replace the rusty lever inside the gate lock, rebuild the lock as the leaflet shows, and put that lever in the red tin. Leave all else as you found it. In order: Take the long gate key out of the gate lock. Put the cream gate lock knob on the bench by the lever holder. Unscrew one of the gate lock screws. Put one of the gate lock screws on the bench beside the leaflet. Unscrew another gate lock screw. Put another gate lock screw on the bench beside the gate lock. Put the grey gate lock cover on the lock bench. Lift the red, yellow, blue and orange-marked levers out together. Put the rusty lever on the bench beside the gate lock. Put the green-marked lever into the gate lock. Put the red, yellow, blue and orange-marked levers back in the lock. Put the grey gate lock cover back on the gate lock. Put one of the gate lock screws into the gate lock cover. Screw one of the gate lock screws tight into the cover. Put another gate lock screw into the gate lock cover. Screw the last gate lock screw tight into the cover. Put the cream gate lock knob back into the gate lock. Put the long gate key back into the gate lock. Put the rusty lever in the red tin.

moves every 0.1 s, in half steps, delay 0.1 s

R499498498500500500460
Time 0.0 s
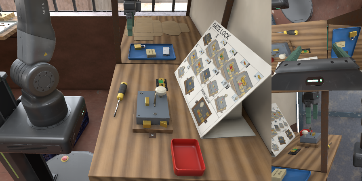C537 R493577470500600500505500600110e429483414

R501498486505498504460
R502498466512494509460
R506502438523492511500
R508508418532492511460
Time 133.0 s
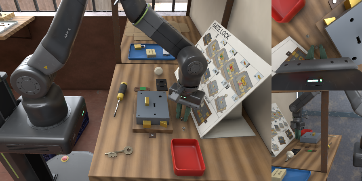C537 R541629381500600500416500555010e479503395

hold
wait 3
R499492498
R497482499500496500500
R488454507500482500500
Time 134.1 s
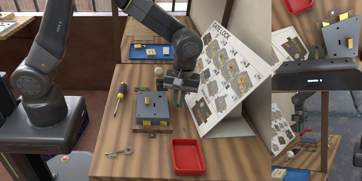C537 R533613386500600500400500509009e464493397

R440472539500396500500
R439482538500396500500
R439488538501396502500
R439494538501396502500
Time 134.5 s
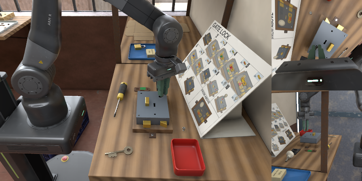C537 R519608395500600500424500435009e451487400

R441500538500398500500
R443508537500400500500
R445514533500406500500
R458520523502430499500
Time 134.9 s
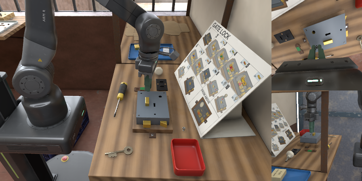C537 R507610403500600499490499401009e443485402

R473524514503458501500
R488516507501480502500
hold
hold
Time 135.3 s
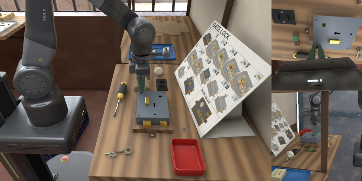C537 R504613405500600500510500401009e443485403

R499500498
hold
R500504500
R500506500
R499506498
R499504498
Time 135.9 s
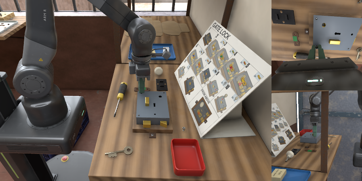C537 R504615405500600500510500400009e444485403

hold
hold
hold
R497504499
R497508499
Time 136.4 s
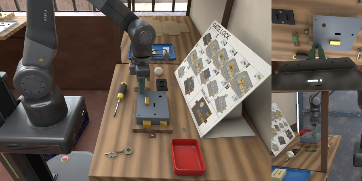C537 R504615405500600500510500400009e445485404

R500506500
R500502500
hold
hold
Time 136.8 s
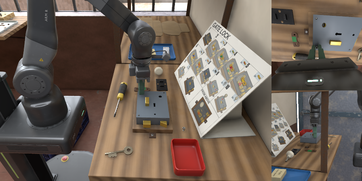C537 R504616405500600500510500400009e446486404

R500502500500550500500
R498502501500600500500
R498502501500616500500
R498502501500618500500
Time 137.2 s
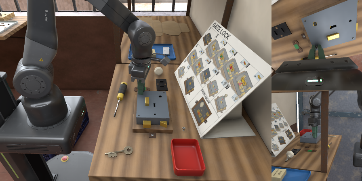C537 R504616405500600500453500412009e445486404

R499502498500618500500
R499502498500618500500
R499502498500618500500
R500502500500618500500
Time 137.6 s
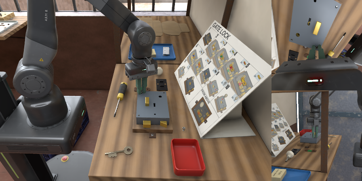C537 R504616405500600500402500481009e445486404

R499502498500618500500
R499502498500620500500
R499502498500620500500
R499502498500618500500
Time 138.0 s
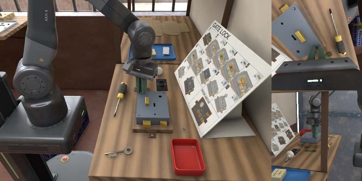C537 R504616405500600500424500565009e445486404

R497502499500618500500
R497502499500618500500
R497502499502618499500
R499502498502620499500
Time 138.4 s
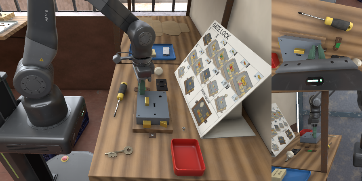C537 R504616405501600500503500600009e445486404

R497502499501620502500
R497502499501618502500
R497502499500618500500
R497502499500618500500
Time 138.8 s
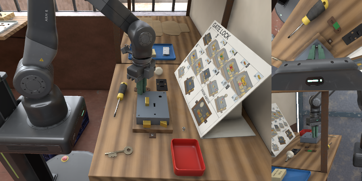C537 R504616405500600500580500559009e446486404

R497502499502618499500
R497502499502620499500
R497502499500620500500
R497502499501618502500
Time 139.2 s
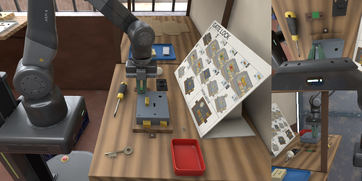C537 R504616405501600500597499474009e445486404

R497502499501618502500
R497502499500612500510
R497502499500572500509
R497502499500530500500
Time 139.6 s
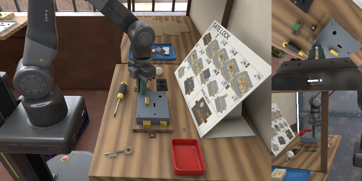C537 R504616405500600500553500416015e446486404

R500502500500510500500
hold
R499498498
hold
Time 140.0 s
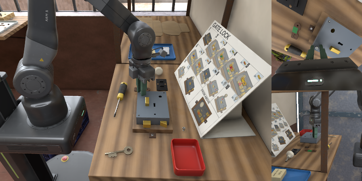C537 R504617405500600500550500413018e446486404

hold
hold
R498498501500450500500
R498496501500400500500
R500496500500386500500
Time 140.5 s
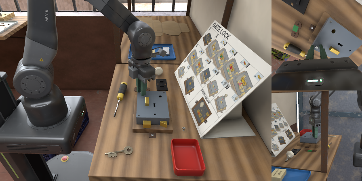C537 R504616405500600500571500429018e445486404

R500498500500384500500
R500500500500382500500
R499500498500382500500
R499500498500384500500
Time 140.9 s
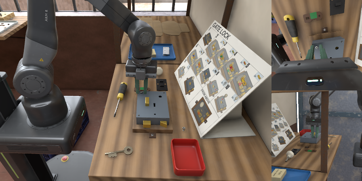C537 R504616405500600500599500511018e446486404

R497498499500384500500
R498498501500384500500
R500500500500382500500
R499500498500382500500
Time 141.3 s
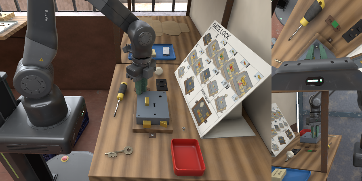C537 R504616405500600500554500584018e446486404

R499500498500384500500
R497498499500384500500
R498498501500382500500
R500500500500382500500
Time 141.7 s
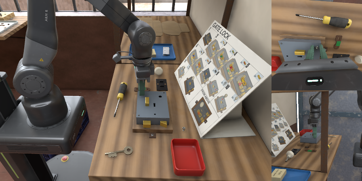C537 R504616405500600500468500595018e445486404

R499500498500384500500
R499500498500384500500
R497498499500382500500
R498498501499382498500
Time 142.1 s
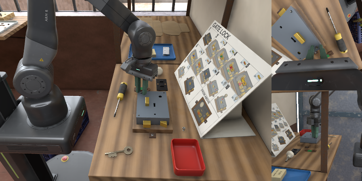C537 R504616405500600500406500534018e446486404

R500500500499384498500
R499500498500384500500
R499500498500384500500
R499498498500382500500
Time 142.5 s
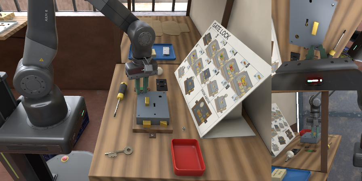C537 R504616405500600500414500448018e445486404

R497498499500390500482
R498500501500430500500
R500500500500470500500
hold
